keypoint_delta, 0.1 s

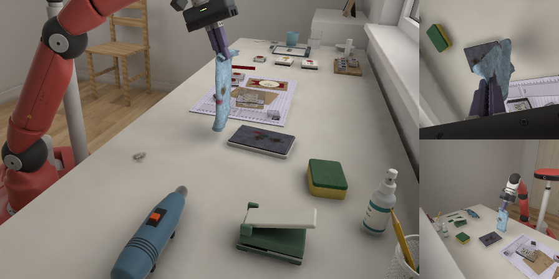R 38 188 767, 36 92 -18, -82 40 41, 4. Camera 1134, 2 47 88, 100 -3 0

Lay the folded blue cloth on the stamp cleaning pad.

R503500504498501504505498500
